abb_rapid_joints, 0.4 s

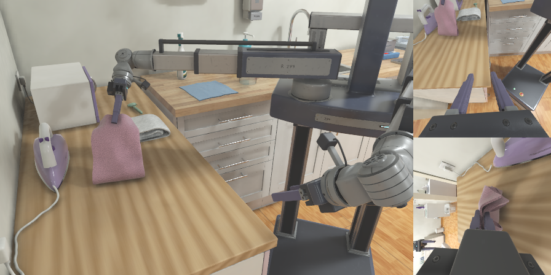R joints 76 125 125 49 -91 -14, 383 -756 1051, 73 20 -65, -55 -38 -74, 9. L joints -18 146 155 48 -108 74, 592 -188 1058, -52 -58 -63, -74 67 0, 40. Torso joints 718. Camera 1150 -177 1472, -84 -29 -47, -33 95 0
T_ROB_R: MoveAbsJ [75.9,125.3,125.3,49.3,-90.6,-13.8], vmax, fine, tool0;
T_ROB_R: g_MoveTo 8.9;
T_ROB_L: MoveAbsJ [-18.3,146.2,155.2,48.5,-108.3,74.4], vmax, fine, tool0;
T_ROB_L: g_MoveTo 40.2;
Set_torso [718.5];

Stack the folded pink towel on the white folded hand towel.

T_ROB_R: MoveAbsJ [81.3,110.2,110.3,63.2,-84.0,-3.0], vmax, fine, tool0;
T_ROB_R: g_MoveTo 5.2;
